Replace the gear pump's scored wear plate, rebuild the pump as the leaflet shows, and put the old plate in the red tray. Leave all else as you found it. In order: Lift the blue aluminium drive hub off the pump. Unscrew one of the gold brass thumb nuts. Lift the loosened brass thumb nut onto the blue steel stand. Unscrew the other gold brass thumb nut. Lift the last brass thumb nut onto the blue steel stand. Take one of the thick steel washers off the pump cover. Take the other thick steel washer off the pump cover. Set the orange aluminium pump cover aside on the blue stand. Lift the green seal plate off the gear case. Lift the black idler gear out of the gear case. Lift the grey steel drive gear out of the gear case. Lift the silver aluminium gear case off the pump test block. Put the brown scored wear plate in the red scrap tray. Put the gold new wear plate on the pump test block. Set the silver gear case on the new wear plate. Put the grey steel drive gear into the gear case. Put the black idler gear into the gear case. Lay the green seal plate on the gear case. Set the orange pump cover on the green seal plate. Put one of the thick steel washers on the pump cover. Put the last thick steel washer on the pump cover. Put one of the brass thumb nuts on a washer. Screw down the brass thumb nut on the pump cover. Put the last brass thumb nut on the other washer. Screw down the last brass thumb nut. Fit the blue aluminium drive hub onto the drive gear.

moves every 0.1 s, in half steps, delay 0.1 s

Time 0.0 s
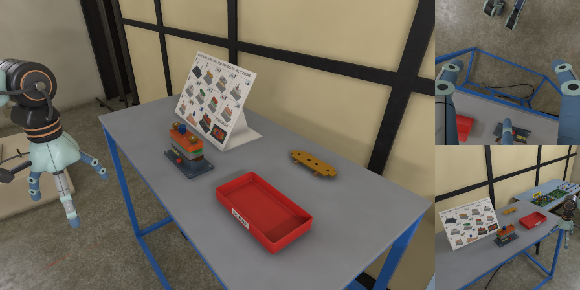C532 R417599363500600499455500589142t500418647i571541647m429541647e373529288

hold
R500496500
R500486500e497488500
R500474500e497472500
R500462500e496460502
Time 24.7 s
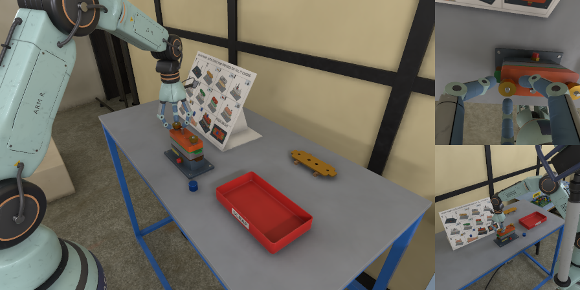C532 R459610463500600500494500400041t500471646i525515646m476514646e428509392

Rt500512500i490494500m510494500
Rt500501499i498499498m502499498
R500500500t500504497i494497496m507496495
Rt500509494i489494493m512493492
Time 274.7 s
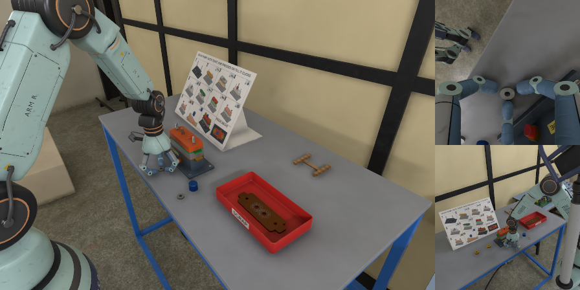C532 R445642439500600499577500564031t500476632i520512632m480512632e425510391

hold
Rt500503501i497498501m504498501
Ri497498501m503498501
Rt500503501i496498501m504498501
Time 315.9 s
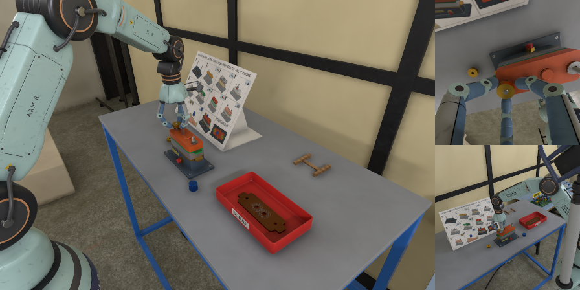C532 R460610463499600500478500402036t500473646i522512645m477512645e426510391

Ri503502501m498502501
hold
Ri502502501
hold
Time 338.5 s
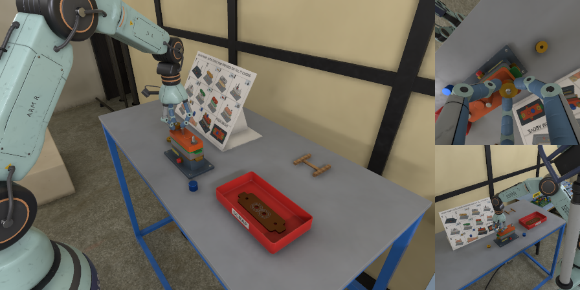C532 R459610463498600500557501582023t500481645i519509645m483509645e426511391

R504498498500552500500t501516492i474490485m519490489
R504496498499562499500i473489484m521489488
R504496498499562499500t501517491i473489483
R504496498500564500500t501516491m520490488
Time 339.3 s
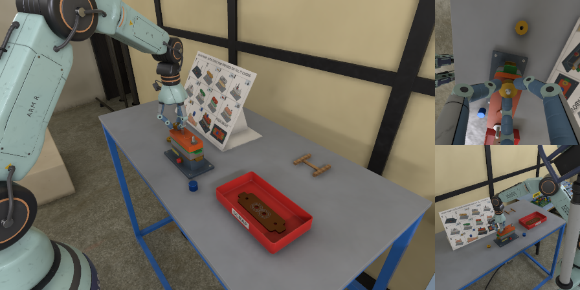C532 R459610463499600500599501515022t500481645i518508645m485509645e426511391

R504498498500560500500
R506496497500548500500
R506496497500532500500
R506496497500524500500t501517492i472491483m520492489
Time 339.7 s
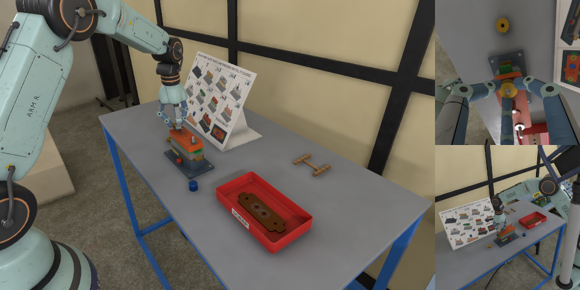C532 R459611463499600500598501478022t500481645i518508645m484508645e426511392

R506496497500522500500
R506496497500522500500
R506496497501524499500t501517491
R506496497500538500500t501517491i471491482
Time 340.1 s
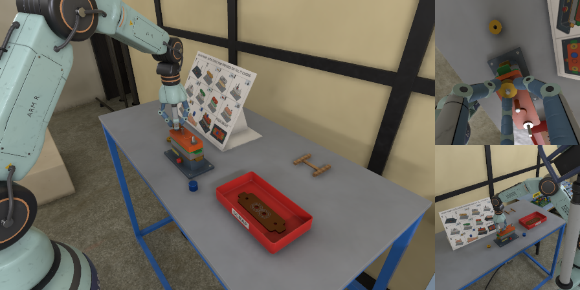C532 R459611463498600500593501463022t500481645i518508645m484508645e426511391

R506496497500554500500t501517491
R506496497500562500500t501517492
R506496497499564499500t501517492
R506496497499564499500t502517492
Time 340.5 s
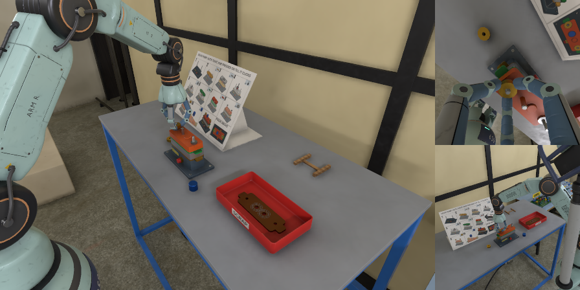C532 R459611463498600500576501435022t500481645i518508645m484509645e426511391

R506496497500562500500t502517492
R507496496500548500500t502517491m519490489
R504496496500532500500t502517491i471495482m519488488
R503496494499524499500t502516492i471497483m519486488
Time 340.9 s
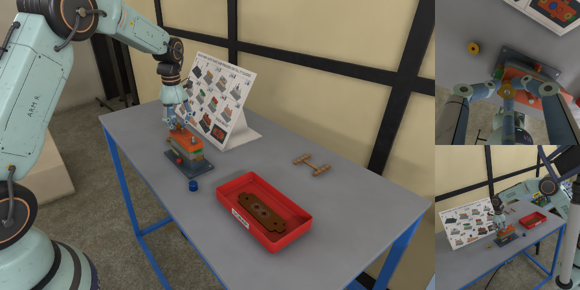C532 R459611463499600500542501409021t500481645i517504644m484512645e426511392

R503496494499522499500t502516492i471498483m519485488
R503496494500522500500t502516492i471499484m518484488
R503496494500522500500t502516492i471500484m518483488
R501496496500522500500t502516492i471501484
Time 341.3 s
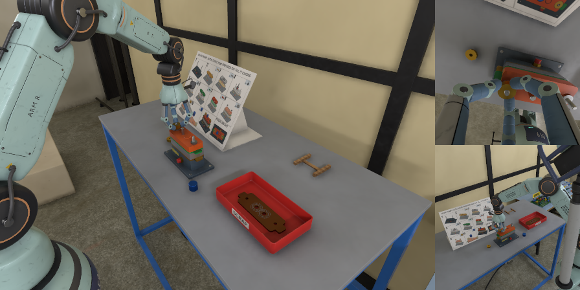C532 R460611463499600500529500404021t500481645i517503643m484513645e426511392

R500496494500522500500t502516492m518482487
R500500497500498500500t502516492i470502484m518481487
Rt502516492
Rt502516492i470502484m518480487
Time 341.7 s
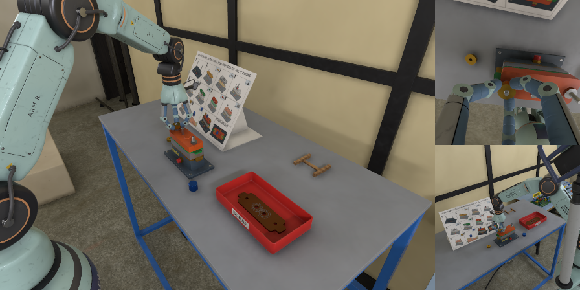C532 R460611463498600500522501402021t500481645i516504643m484513645e427511392

Rt502516492i471502484
Rt502516492i471503484m519480486
R500498497500500500500t502516492
R499498499500488500500t502516492
R499500499500476500500t502513494i476501488m517486490
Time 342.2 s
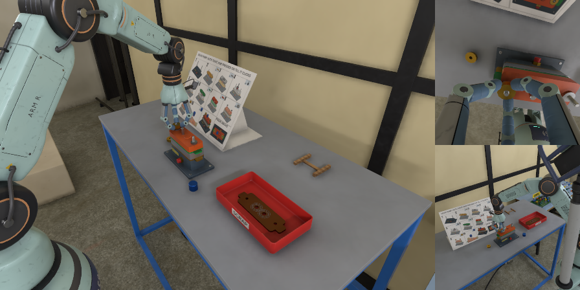C532 R460611463498600500528501404021t500481645i515506644m482511646e427511392

R497500497501480499500t501505498i491499496m507494497
Rt500499500i502499500m501501500
Rt500497500i504500500m499502500
hold
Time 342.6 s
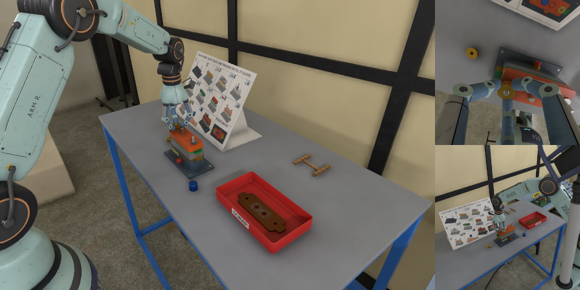C532 R460611463499600501537501407025t500479646i517506644m481512646e426511392

hold
Rm500501500
Ri499500500
hold
hold
Rt500498500i501501500m498501500
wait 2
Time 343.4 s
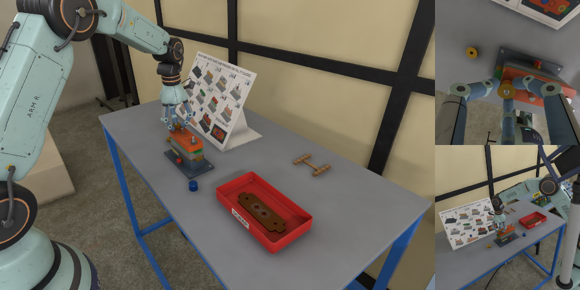C532 R460611463499600501536501407029t500477645i519507644m480514646e426511391

Rt500499500i502502501
Rt500498500i503504501m498500500
Rt500498501i503505502
Rt500498501i503504502
Rt500498501
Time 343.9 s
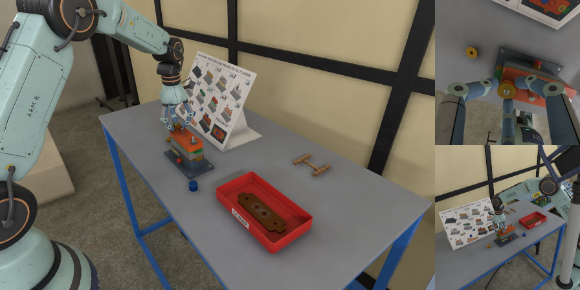C532 R460611463499600501536501407035t500474646i522511645m477514646e426511391

Ri501502501
R500494500
R500482500
R499472501500494500500m500499501
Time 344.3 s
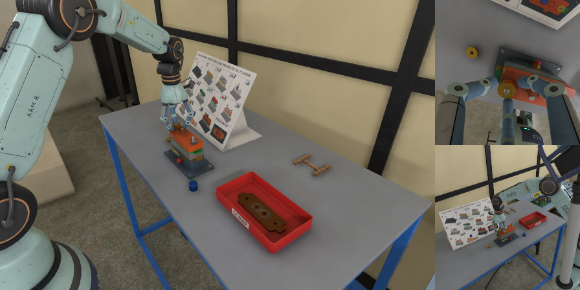C532 R460610463499600501536501407038t500473647i523514647m477514646e426511391

R495464509500484500500
R492468517500468500500
R488482524499446499500
R484494529499428499500
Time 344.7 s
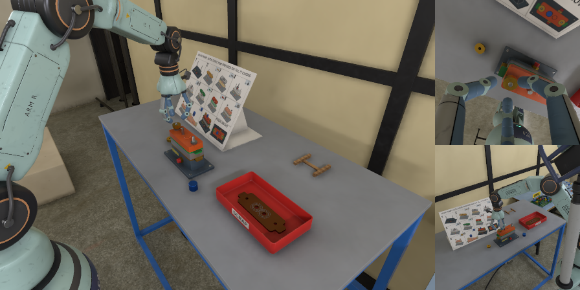C532 R458603466499600500558501418038t500473647i523514647m477513647e425510392

R479500533500422500500
R479504533500422500500
R481508534501422499500
R481514534501422499500
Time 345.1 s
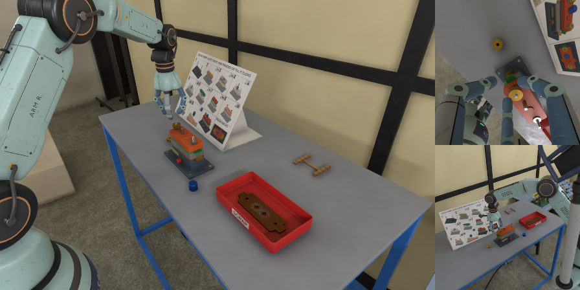C532 R454603472499600499591500458038t500473647i523514647m477513647e424513395

R481524534500422500500
R481542534500424500500
R484566531500428500500
R484580529501434499500
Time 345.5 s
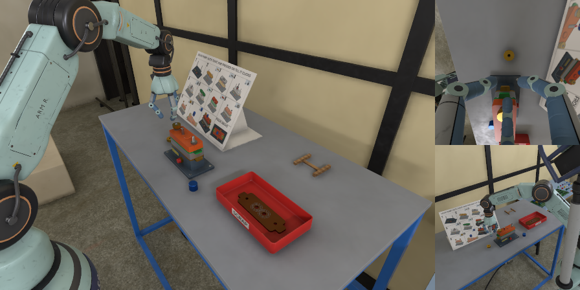C532 R450613480500600499598501520038t500473647i523514647m477513647e423520404

R485582524503442500500
R488568519501454501500
R493548513500468500500
R497526509501482499500
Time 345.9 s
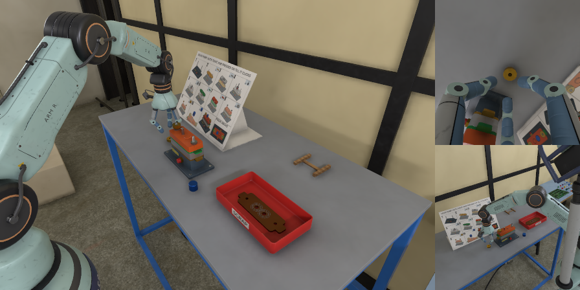C532 R447626484499600499586501551038t500473647i523514647m477513647e424526409

R497510503
R499502499
hold
hold
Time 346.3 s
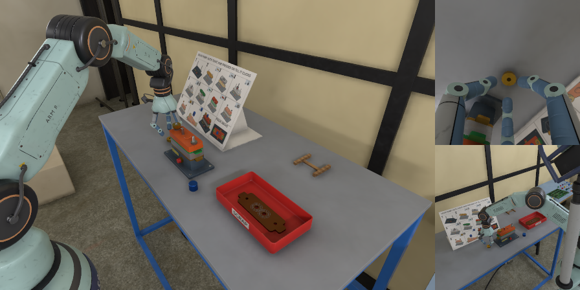C532 R447628485500600500583500555038t500473647i523514647m477513647e423528410

R501510501
R502520504
R502530504
R503536503
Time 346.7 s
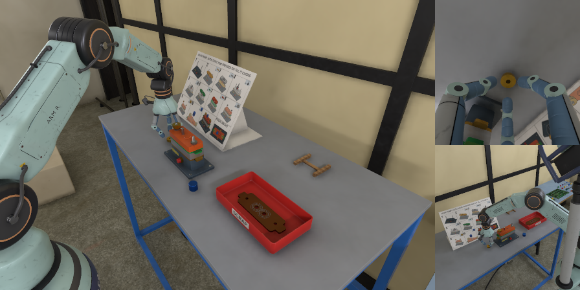C532 R447631486500600500583500555038t500473647i523514647m477513647e424529411

R501532501
R500524500
R500512500
hold
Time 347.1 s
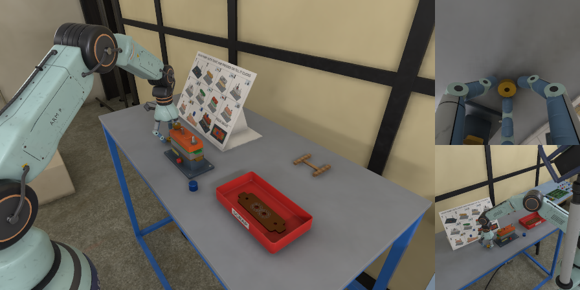C532 R447638486500600500583500555038t500473647i523514647m477513647e424533413

R500500500
Rt500512500i490494500m510494500
hold
Rt500502499i497498499m504498498
Rt500503497i494496496m507496496
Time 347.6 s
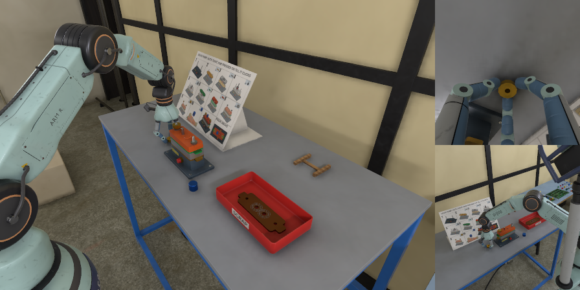C532 R447638486500600500583500555025t500480647i518511648m482510648e424533413

Rt500507495i489493493m512493493
Rt500510495i487493493m513493493
Rt500509496i488494494
hold
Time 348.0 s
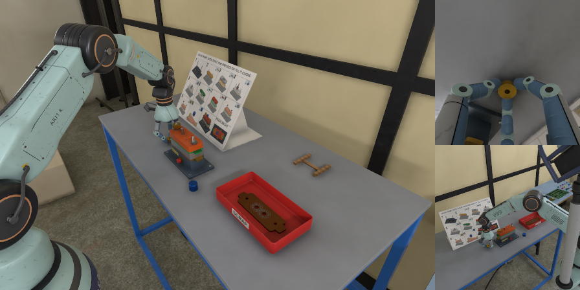C532 R447638486500600500583500555023t500480645i517509646m483509646e424533413

Rt500508497
hold
hold
R500494500
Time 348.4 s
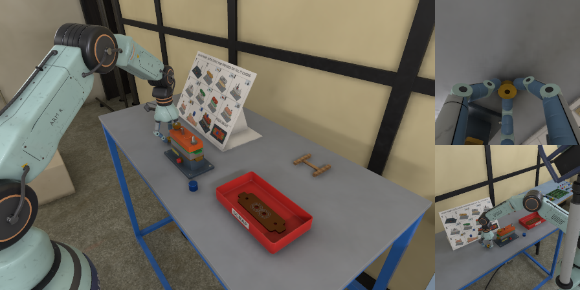C532 R447638486500600500583500555023t500480645i517509646m483509646e424533413

R500488500
R500482500
R500476500
R500478500
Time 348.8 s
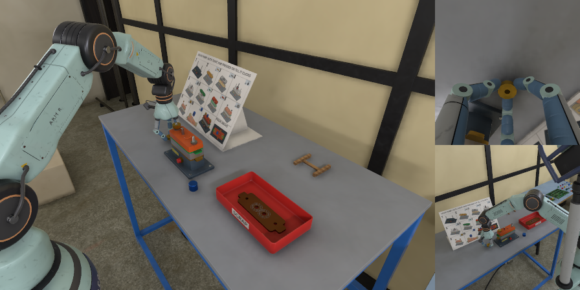C532 R447634486500600500583500555023t500480645i517509646m483509646e424531412

R500486500
R500494500
hold
hold
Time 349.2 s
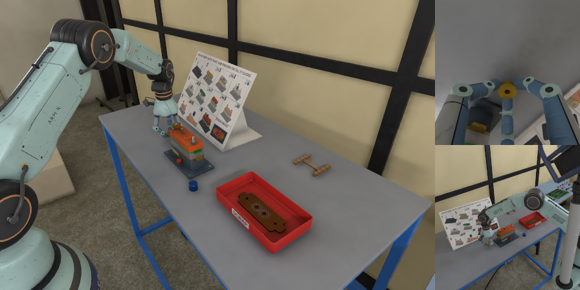C532 R447632486500600500583500555023t500480645i517509646m483509646e424530411

hold
R503490494i488495495m511493494
R505476489
R511454480
R516434474
R521420467
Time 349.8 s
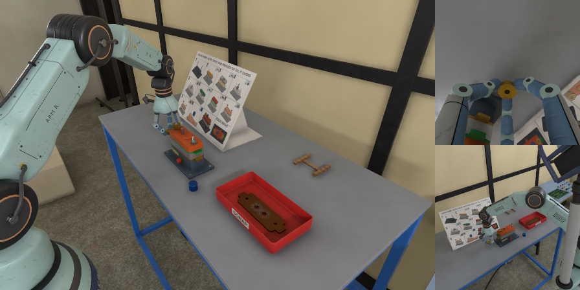C532 R449625483500600500583500555023t500480645i517510646m482509646e424524407

R523414461
R527418451
R534430444
R541452431499500501500
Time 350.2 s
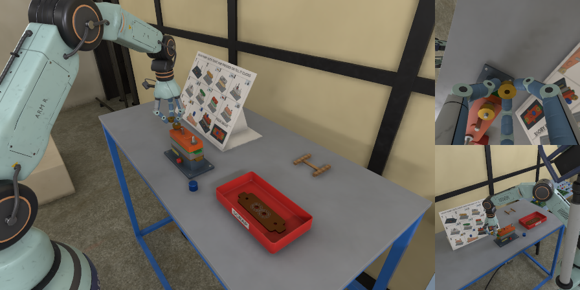C532 R455608473500600501583500555023t500480645i517510646m482509646e424513396

R548474421
R552486414
R552488414
R551490415
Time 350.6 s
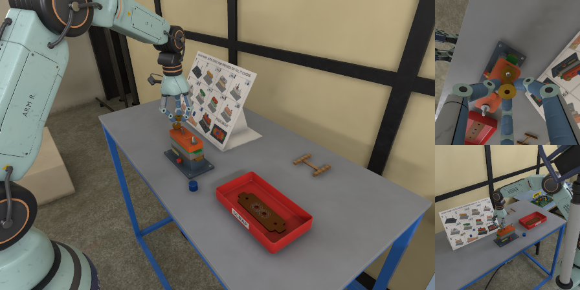C532 R465602456499600501583500555023t500480645i517510646m482509646e427506384

R548492421500500500500
R538500437
R527508457
R514518477
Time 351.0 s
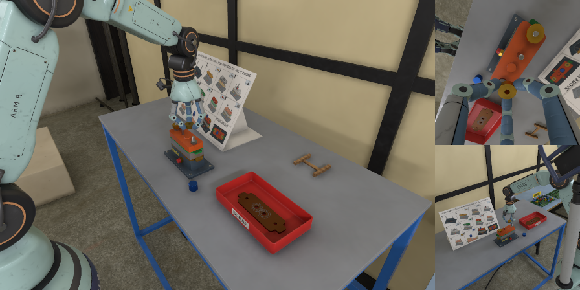C532 R473601442499600501583500555023t500480645i517510646m482509646e428502377

R505520491
R501514499
hold
hold
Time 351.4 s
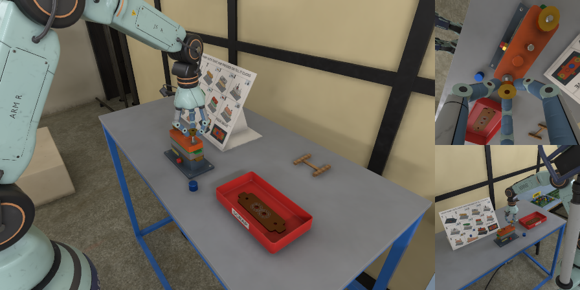C532 R475604439499600501583500555023t500480645i517510646m482509646e429503376

R500500500
hold
R500504500
R500506500
R500506500
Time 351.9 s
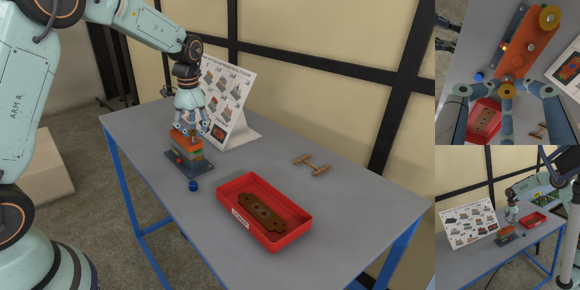C532 R475605439499600501583500555023t500480645i517510646m482509646e429503377

R500506500i490494495m513494494
R500506500
R500506500
hold
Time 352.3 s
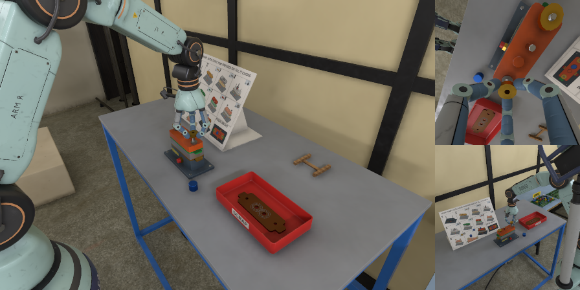C532 R475606439499600501583500555023t500480645i517509646m483509646e430503377

hold
hold
R500502500500450500500
R499506499500402500500
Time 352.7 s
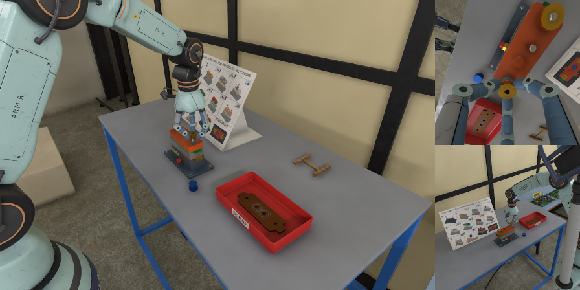C532 R475607439499600501574500567023t500480645i517509646m483509646e430503377

R499508499500386500500
R499506499500384500500
R501506499500382500500
R501506499500382500500
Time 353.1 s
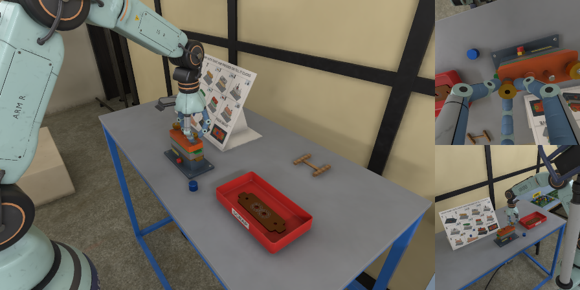C532 R475608439498600500498500600023t500480645i517510646m483510646e430504378

R500506497500382500500
R500504497499384499500
R500504497499382499500
R501504499500382500500t500507497i489494494m512491493
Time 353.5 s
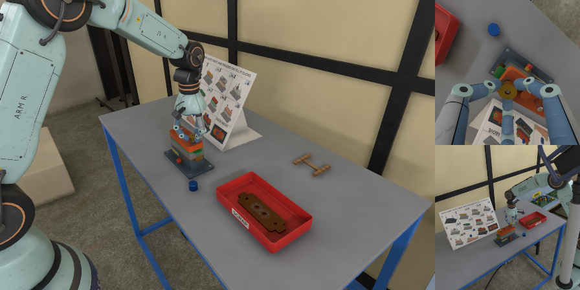C532 R475609439499600498421500561023t500481645i517510646m483510646e431504379

R501502499500384500500
R501502499500390500500t500505498i493494496m512495495
R500502497499430499500t500504498i496492497m513500495
Rt500505498i497488497m515504496
